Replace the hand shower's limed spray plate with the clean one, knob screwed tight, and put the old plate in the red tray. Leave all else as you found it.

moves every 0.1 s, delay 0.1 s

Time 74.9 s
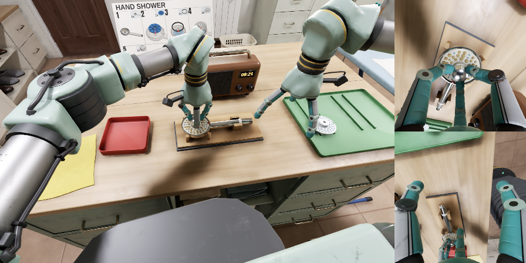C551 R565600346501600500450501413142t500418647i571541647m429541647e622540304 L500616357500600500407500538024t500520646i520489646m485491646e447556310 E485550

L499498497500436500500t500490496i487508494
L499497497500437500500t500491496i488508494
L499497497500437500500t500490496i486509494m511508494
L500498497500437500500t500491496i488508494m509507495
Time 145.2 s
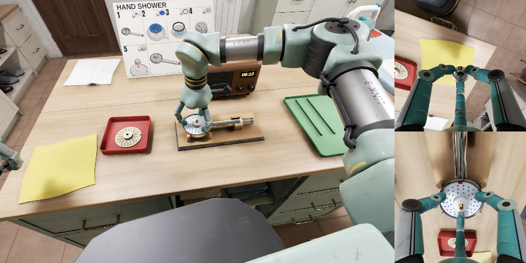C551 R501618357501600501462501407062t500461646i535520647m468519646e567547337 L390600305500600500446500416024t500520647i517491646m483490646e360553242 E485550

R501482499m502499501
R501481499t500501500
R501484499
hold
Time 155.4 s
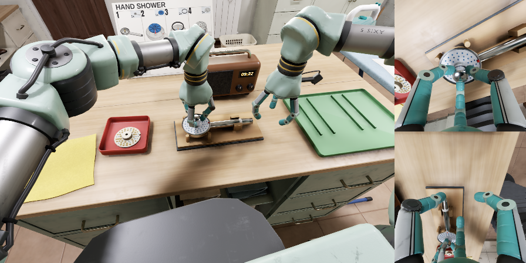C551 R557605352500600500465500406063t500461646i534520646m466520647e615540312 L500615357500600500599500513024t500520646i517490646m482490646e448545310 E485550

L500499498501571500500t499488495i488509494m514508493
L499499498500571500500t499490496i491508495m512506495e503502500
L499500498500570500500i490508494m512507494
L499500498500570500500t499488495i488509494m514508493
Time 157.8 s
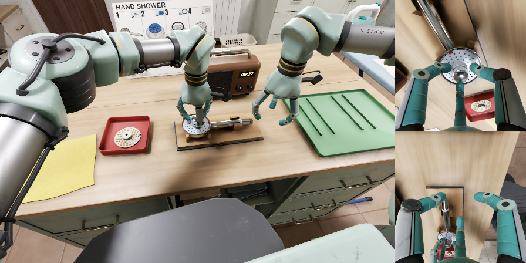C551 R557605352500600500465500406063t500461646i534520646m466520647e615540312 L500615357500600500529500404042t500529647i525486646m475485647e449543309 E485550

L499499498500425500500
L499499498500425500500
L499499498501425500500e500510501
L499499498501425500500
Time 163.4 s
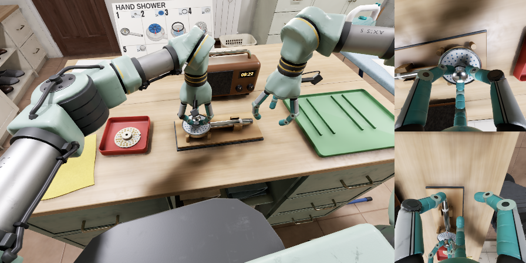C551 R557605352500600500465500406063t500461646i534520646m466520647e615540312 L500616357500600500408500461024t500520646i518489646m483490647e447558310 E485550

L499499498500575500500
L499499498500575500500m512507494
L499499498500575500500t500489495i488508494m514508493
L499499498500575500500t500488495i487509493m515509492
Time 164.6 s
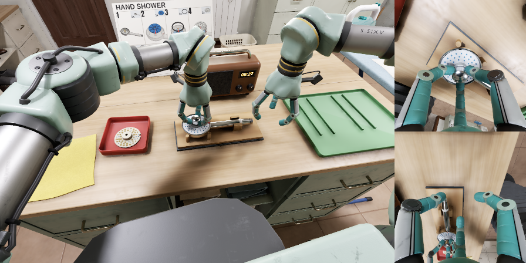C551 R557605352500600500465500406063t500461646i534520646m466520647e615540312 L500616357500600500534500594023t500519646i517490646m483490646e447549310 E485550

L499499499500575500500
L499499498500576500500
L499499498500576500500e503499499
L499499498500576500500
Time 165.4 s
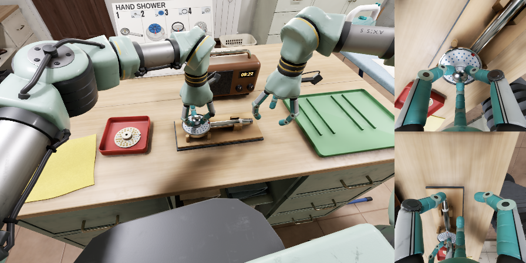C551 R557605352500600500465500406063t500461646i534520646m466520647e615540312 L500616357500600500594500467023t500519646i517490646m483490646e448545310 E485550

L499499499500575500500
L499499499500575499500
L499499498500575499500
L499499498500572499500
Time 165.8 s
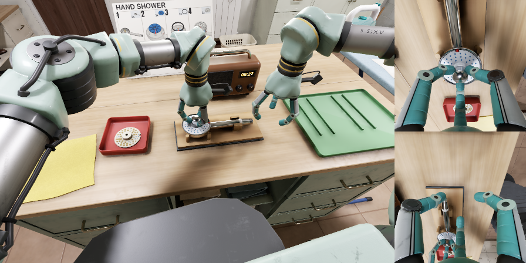C551 R557605352500600500465500406063t500461646i534520646m466520647e615540312 L500616357500600500544500410023t500519646i517490646m483490646e449544310 E485550

L499499498500554500500
hold
Lt500491496i491507495m512506494
L499498498500505500500i491507496
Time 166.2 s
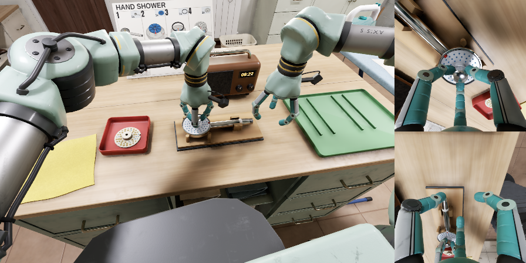C551 R557605352500600500465500406063t500461646i534520646m466520647e615540312 L500616357500600500491500400023t500519646i517490646m483490646e449543309 E485550

hold
hold
hold
Lt500493498i493506497m509505496
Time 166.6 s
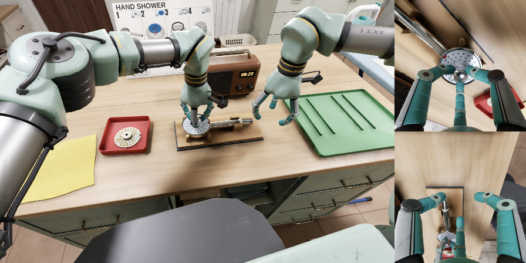C551 R557605352500600500465500406063t500461646i534520646m466520647e615540312 L500616357500600500489500401025t500520647i518489646m483490647e449542309 E485550

Lt500498499i497502499m503502499
L499498499t500501500i501500500m499500500
Lt500502500i502499500m498499500
Lt500503500i503498500m498498500
Lt500504500i504498500m497498500
Lt500508500i506497500m493496500
hold
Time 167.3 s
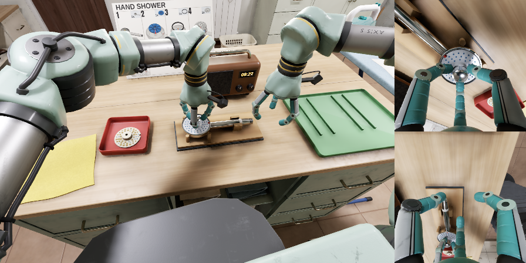C551 R557605352500600500465500406063t500461646i534520646m466520647e615540312 L500616357500600500489500401033t500525647i522487646m479488647e449542309 E485550

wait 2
Li501499500
hold
L499498498500497500500
L499498498500479500500
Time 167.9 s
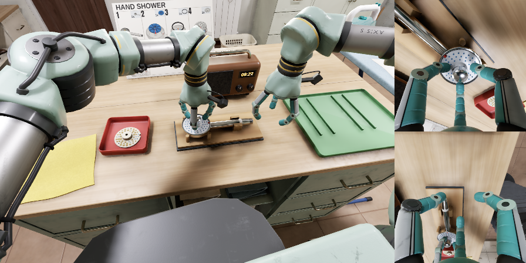C551 R557605352500600500465500406063t500461646i534520646m466520647e615540312 L500616357500600500489500401044t500530647i526485646m474485647e449542309 E485550

L499498498500457500500
L499499498501439500500
L499499498501430500500e501510502
L499499498501427500500
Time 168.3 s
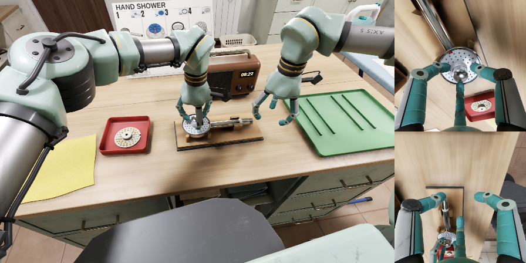C551 R557605352500600500465500406063t500461646i534520646m466520647e615540312 L500616357500600500529500404045t500530647i526485646m474485647e449543309 E485550

L499499498500426500500
L499499498500425500500
L500498498500425500500
L500498499500425500500
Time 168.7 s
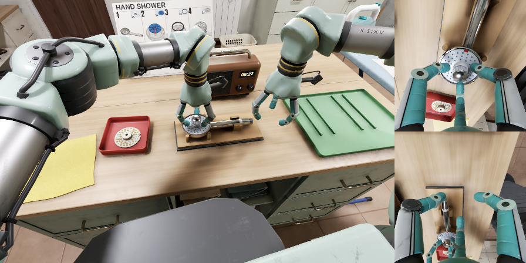C551 R557605352500600500465500406063t500461646i534520646m466520647e615540312 L500616357500600500587500451045t500530647i526485646m474485647e448545310 E485550

L499499498500425500500
L499499498501425500500
L499499498501425500500
L499499498500425500500
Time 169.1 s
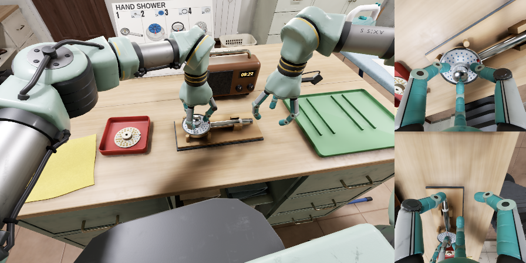C551 R557605352500600500465500406063t500461646i534520646m466520647e615540312 L500616357500600500599500517045t500530647i526485646m474485647e448546310 E485550

L499498498500425500500
L499498498500425500500
L499498498500425500500e502511501
L499499498500425500500
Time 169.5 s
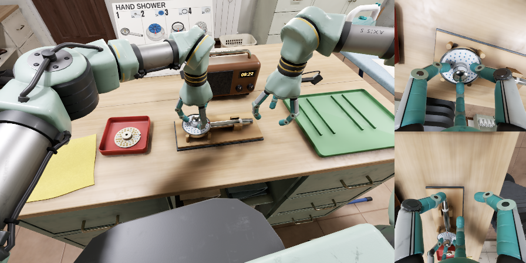C551 R557605352500600500465500406063t500461646i534520646m466520647e615540312 L500616357500600500550500586045t500530647i526485646m474485647e448547310 E485550

L499499498500425500500
L499499499500425500500
L499499499500425500500
L499499498500425500500
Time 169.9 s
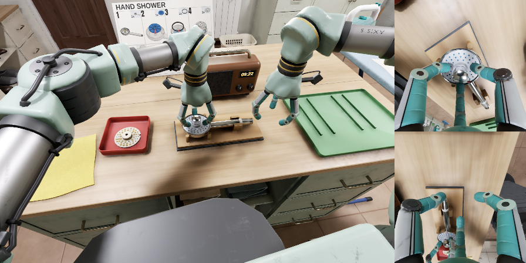C551 R557605352500600500465500406063t500461646i534520646m466520647e615540312 L500615357500600500475500597045t500530647i526485646m474485647e447550310 E485550

L499499498500425500500
L499499498500425500500
Re498502502 L499498498500425500500e504513500
Re499499501 L499499498500425500500
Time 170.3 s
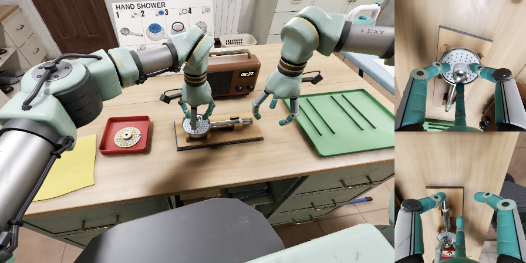C551 R557605352500600500465500406063t500461646i534520646m466520647e615540312 L500616357500600500414500552045t500530647i526485646m474485647e447553310 E485550

L499499498500425500500
L499499499500424500500
L499499499500425500500
L500498499500425500500
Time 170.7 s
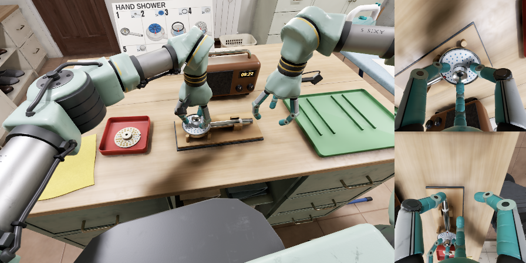C551 R557605352500600500465500406063t500461646i534520646m466520647e615540312 L500616357500600500403500477045t500530647i526485646m474485647e446557310 E485550

L500498498500428500500
L500498498500446500500
hold
hold
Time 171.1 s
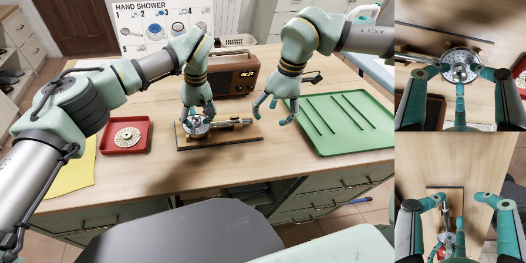C551 R557605352500600500465500406063t500461646i534520646m466520647e615540312 L500616357500600500440500420045t500530647i526485646m474485647e447560310 E485550

L499499498500495500500
hold
hold
hold
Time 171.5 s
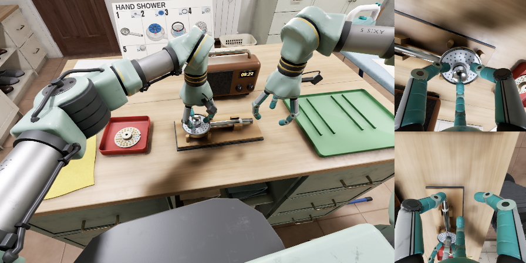C551 R557605352500600500465500406063t500461646i534520646m466520647e615540312 L500616357500600500446500416045t500530647i526485646m474485647e447560310 E485550

Lt500495500i497502500m504502500
Lt500494500i496502500m505503500
Lt500494500i496502500
Lt500494500i496502500m505503500
Lt500494500i496502500m505503500
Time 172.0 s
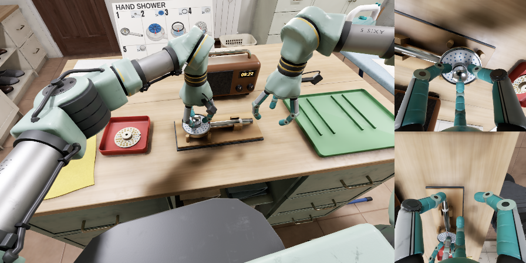C551 R557605352500600500465500406063t500461646i534520646m466520647e615540312 L500616357500600500446500416034t500524647i523487646m478487647e447560310 E485550

Lt500494500i496502500m505503500
Lt500499500i496503500m505503500
Li496503500m501501499
Lt500495498i497502499m504503498
Lt500489496i491505496m510506495
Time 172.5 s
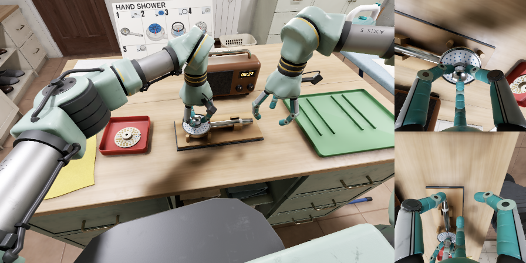C551 R557605352500600500465500406063t500461646i534520646m466520647e615540312 L500616357500600500446500416027t500521647i519489647m482489647e447560310 E485550

Lt500487495i489506494m513508494
hold
hold
Lm512508494
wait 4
L499498498500503500500
L499499498500521500500
L499499498500543500500
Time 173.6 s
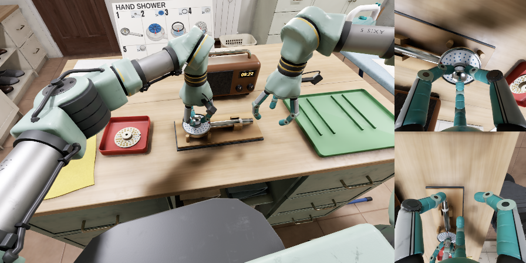C551 R557605352500600500465500406063t500461646i534520646m466520647e615540312 L500616357500600500445500417024t500519647i518489646m483489647e447560310 E485550

L499499498500561500500
L499499498500570500500
L499499498500573500500
L499499498500574500500e503494500
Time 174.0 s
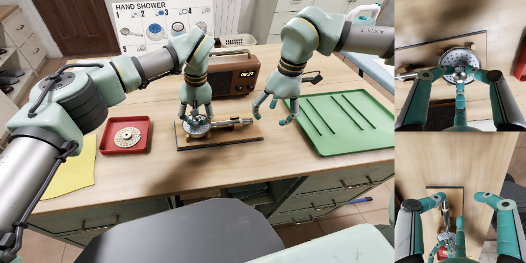C551 R557605352500600500465500406063t500461646i534520646m466520647e615540312 L500616357500600500408500461024t500519647i517488646m482490647e447557310 E485550

L499499498500575500500
L499499498500575500500t500489495i489509494m515508493
L499499498500575500500t500487494i488510493m516509491
L499499498500575500500t500486493i486511492m518510490
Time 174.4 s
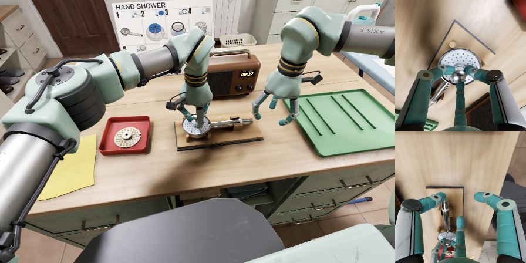C551 R557605352500600500465500406063t500461646i534520646m466520647e615540312 L500616357500600500407500536024t500519647i517489646m482490647e447555310 E485550

L499499499500575500500
L499499499500575500500t500490496i491508495m512507494
L499499499500575500500
L499498499500575500500t500489495i489509494m514508493
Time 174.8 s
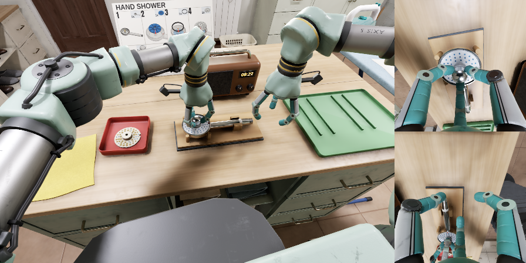C551 R557605352500600500465500406063t500461646i534520646m466520647e615540312 L500616357500600500459500591024t500519647i518489646m482490647e447552310 E485550

L499499499500575500500t500487494i488510493m516509492
L499499499500575500500t500486494i486511492m518510491
L499499498500575500500
L499499498500575500500
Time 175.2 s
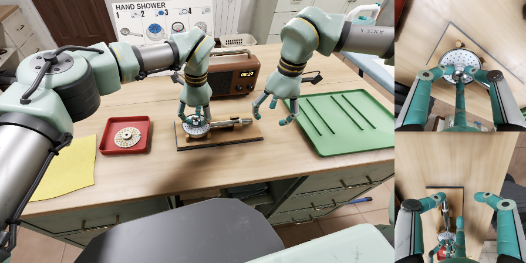C551 R557605352500600500465500406063t500461646i534520646m466520647e615540312 L500616357500600500534500594024t500518647i517489646m483490647e448549310 E485550

L499499498500576500500
L499499499500576500500
L499499499500575500500e505499500
L499499499500575500500
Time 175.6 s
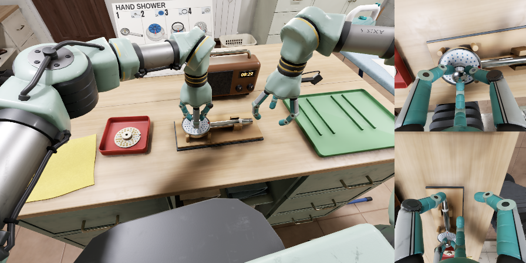C551 R557605352500600500465500406063t500461646i534520646m466520647e615540312 L500616357500600500586500551023t500519647i517489646m483490647e448546310 E485550

L499499499500575500500
L499499499500575500500
L499499499500575500500
L499499499500575500500
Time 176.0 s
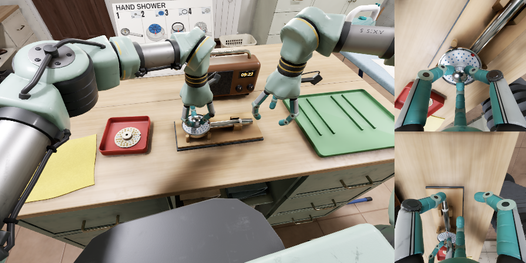C551 R557605353500600500465500406063t500461646i534520646m466520647e615540312 L500616357500600500594500467023t500519647i517489646m482490647e449545310 E485550

L499499499500575500500
L499499499500576499500
L499499499500576499500
L499499499500572499500
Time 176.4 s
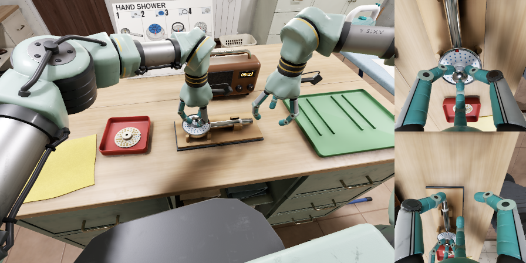C551 R557605353500600500465500406063t500461646i534520646m466520647e615540312 L500616357500600500544500410023t500519647i517489646m483490647e449544310 E485550

L499499499500554500500
hold
Lt500488495i489509494m515507493
Lt500489495i490508495m514506494
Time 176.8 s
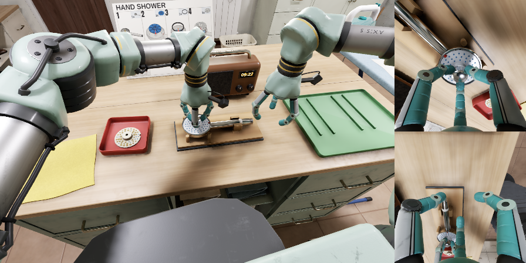C551 R557605353500600500465500406063t500461646i534520646m466520647e615540312 L500616357500600500491500400023t500519647i518490646m483490647e450543309 E485550

Lt499490495i491508495m513506494
hold
Lt500492496i492506496m510506495
Lt500497499i497502499m503502499
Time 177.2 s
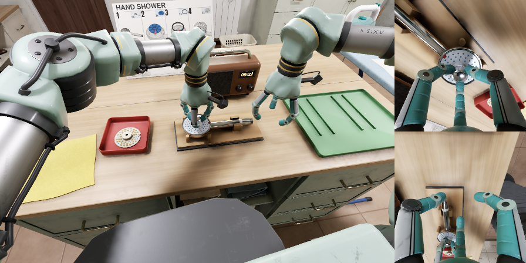C551 R557605353500600500465500406063t500461646i534520646m466520647e615540312 L500616357500600500489500401026t500520647i519489646m482490647e450543309 E485550

L499498499t500501500i500499500m499500500
Lt500502500i502499500m498499500
Lt500503500i503498500m497498500
Lt500503500i504498500m497497500
Lt500509500i507496500m493496500
Lt500507500i504497500
Li503498500
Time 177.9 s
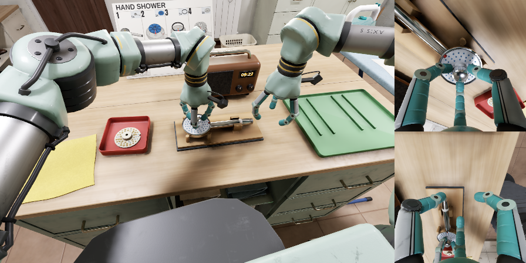C551 R557605352500600500465500406063t500461646i534520646m466520647e615540312 L500616357500600500489500401036t500526647i523487646m478487647e450543309 E485550

hold
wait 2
L499499498500497500500
L499499498501479500500
L499499498501458500500
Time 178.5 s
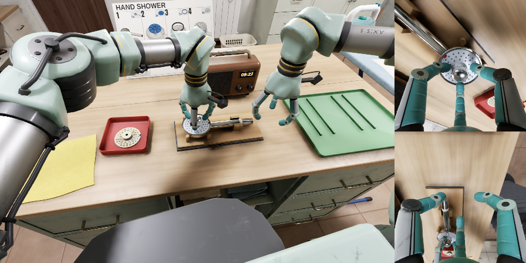C551 R557605352500600500465500406063t500461646i534520646m466520647e615540312 L500616357500600500489500401044t500530647i526485646m474485647e450543309 E485550

L499499498501440500500e500509501
L499498498500430500500
L499499498500426499500
L499499499500425499500
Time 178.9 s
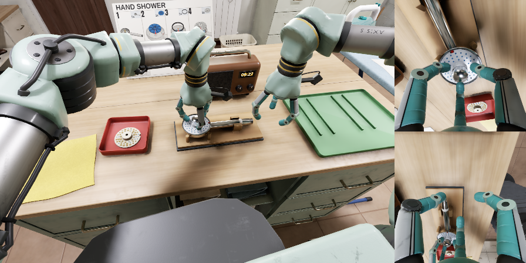C551 R557605352500600500465500406063t500461646i534520646m466520647e615540312 L500616357500600500537500407044t500530647i526485646m474485647e449544309 E485550

L499499498500425500500
L499498498500425500500
L500498498500425500500
L500499498500425500500
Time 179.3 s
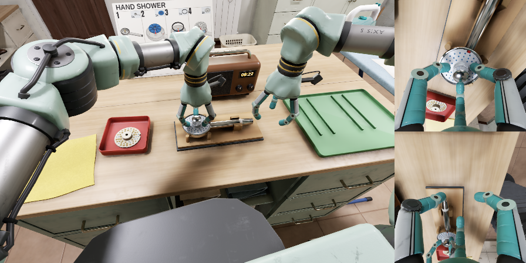C551 R557605352500600500465500406063t500461646i534520646m466520647e615540312 L500616357500600500592500460044t500530647i526485646m474485647e448545310 E485550

L499499498500425500500
L499499498500425500500
L499498498500425500500
L499499498500425500500
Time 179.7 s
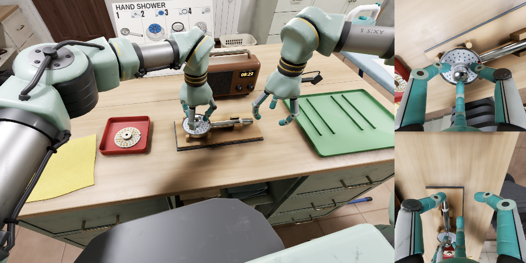C551 R557605352500600500465500406063t500461646i534520646m466520647e615540312 L500616357500600500593500536044t500530647i526485646m474485647e448546310 E485550

L499498498500425500500e502510501
L499498498500425501500
L499498498500425500500
L499499498500425500500
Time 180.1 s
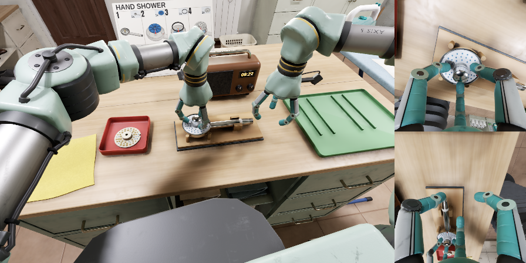C551 R557605352500600500465500406063t500461646i534520646m466520647e615540312 L500616357500600500542500591044t500530647i526485646m474485647e447548310 E485550

L499499498500425500500
L499499498500425500500
L499499498500425500500
L499499499500425501500e504513501
